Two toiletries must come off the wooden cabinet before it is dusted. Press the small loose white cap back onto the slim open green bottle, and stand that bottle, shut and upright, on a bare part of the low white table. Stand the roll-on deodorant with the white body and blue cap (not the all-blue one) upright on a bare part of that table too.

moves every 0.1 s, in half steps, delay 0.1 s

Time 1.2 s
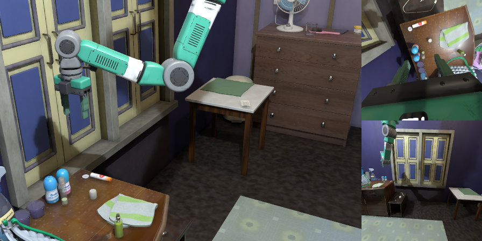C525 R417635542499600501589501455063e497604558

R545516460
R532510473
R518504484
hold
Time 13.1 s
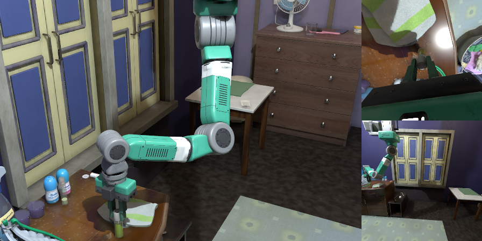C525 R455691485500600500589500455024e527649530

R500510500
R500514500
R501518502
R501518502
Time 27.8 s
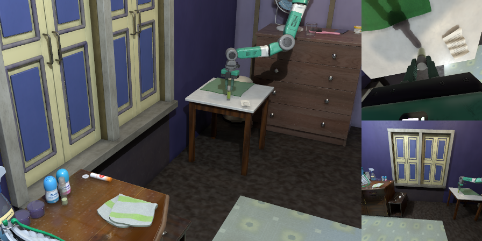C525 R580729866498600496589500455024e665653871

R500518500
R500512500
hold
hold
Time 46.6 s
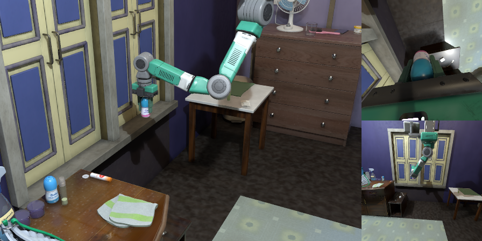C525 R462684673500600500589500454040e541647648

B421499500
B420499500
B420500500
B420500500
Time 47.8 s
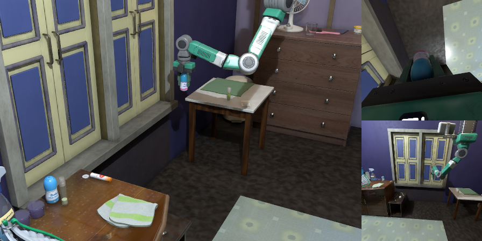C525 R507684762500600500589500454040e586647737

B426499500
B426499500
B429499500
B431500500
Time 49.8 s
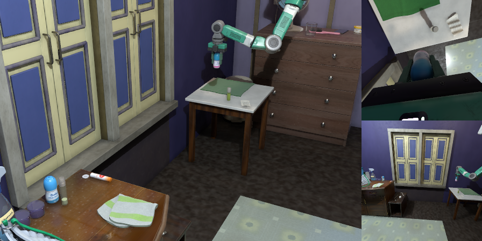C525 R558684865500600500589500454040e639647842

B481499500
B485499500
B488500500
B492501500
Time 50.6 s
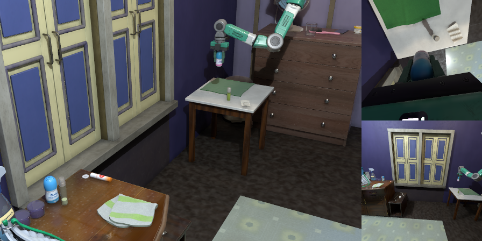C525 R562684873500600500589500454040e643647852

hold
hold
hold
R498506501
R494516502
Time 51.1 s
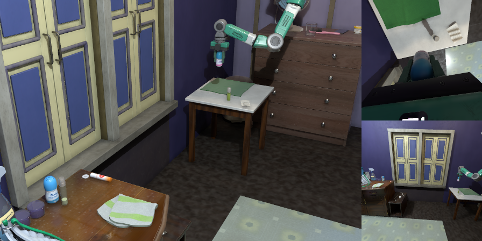C525 R562684873500600500589500454040e643647852

R492530506
R487540510
R485554514
R481564515
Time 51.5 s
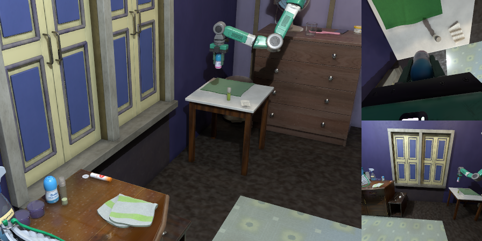C525 R561689874500600500589500454040e643648853

R479574516
R477580515
R477584515
R480586513
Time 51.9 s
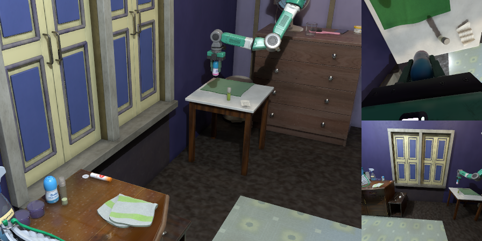C525 R557703876501600500589499454040e640648856

R486588508
R494588505e486496511
R497582502
R500576500
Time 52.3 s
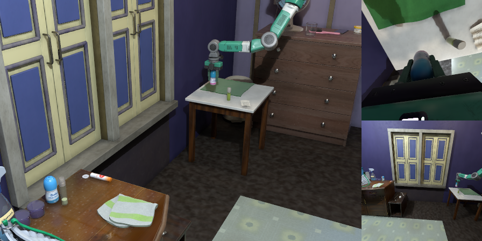C525 R554720878501600500589499454040e637647859

R500566500
R500554500
R500540500
R500528500
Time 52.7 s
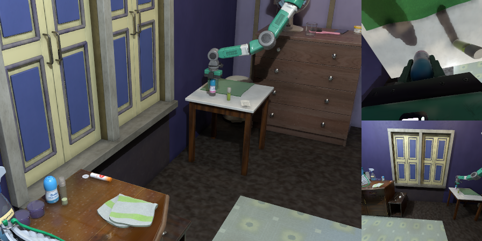C525 R554733878500600500589500454040e634646862

hold
R500504500
hold
hold
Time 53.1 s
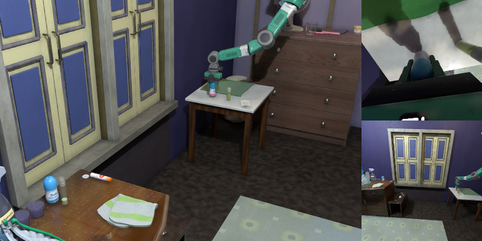C525 R554737878500600500589500454040e633645863

R500504500
R500506500
R500512500
R500514500
R500518500
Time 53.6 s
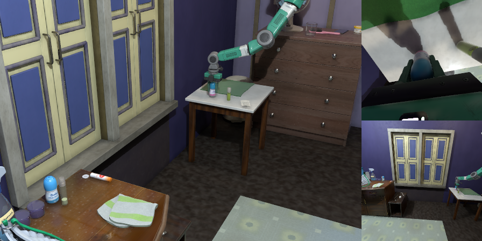C525 R554738878500600500589500454040e632645864

R500516500
R500512500
R499508498
hold
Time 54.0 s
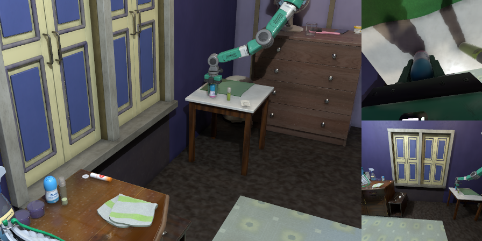C525 R554741878500600500589500454040e631644865

hold
R500502500
hold
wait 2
R501504502500500500515
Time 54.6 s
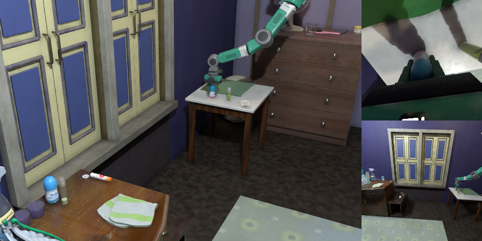C525 R554741878500600500589500454040e630644865

R501504502500500500507
hold
hold
R499500498500500500515
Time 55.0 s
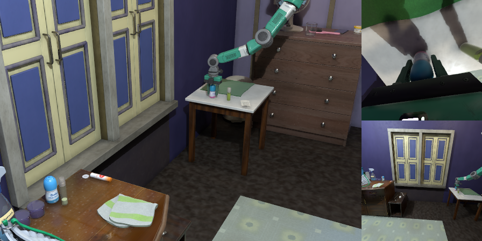C525 R554742879500600500589500454047e630644866

R500500500
hold
hold
R500500500500500500512
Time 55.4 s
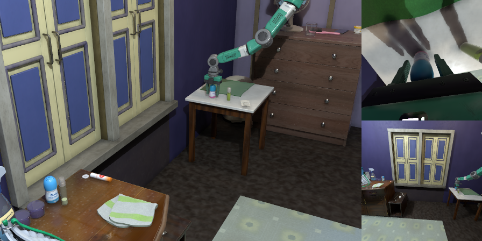C525 R554742878500600500589500454062e630644866

R500498500
R500496500500500500506
R502490499
R502482499500500500505
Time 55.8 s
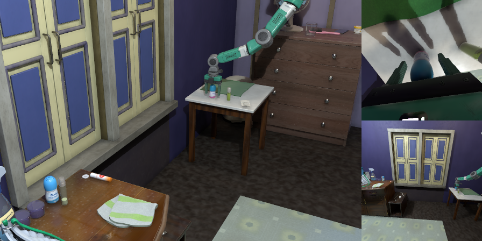C525 R554741878500600500589500454080e630644866

R500466500
R500452500500500500505
R498436501
R500428500500500500504
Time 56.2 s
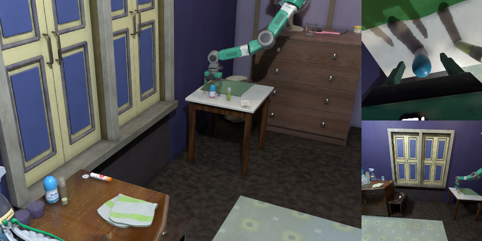C525 R554734878500600500589500454090e633646863

R499416498e519502475
R500410497500500500505e516500475
R505406496e513500477
R510410497500500497505e514502482
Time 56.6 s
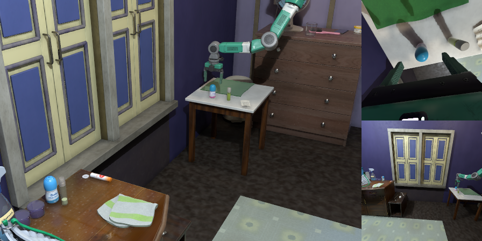C525 R554718878499600500589501454099e637647859

R516414495e515504483
R520420493499500498505e515504486
R518430491500500500500e513502487
R515442493
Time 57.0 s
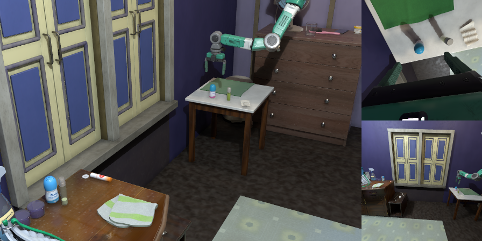C525 R557702877499600500589500454109e640648856

R509458495
R508472497
R504486499
R502494499
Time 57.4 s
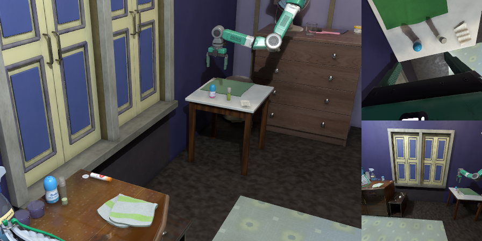C525 R559694876499600500589501454109e642648854

hold
hold
hold
hold
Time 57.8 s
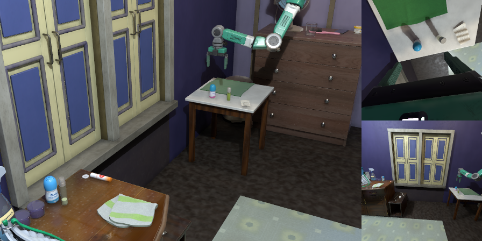C525 R559694876500600500589500454109e642648854

hold
hold
hold
hold
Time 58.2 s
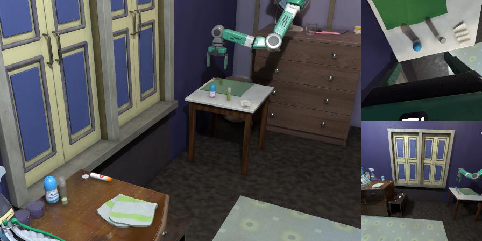C525 R559694876500600500589500454109e642648854

done
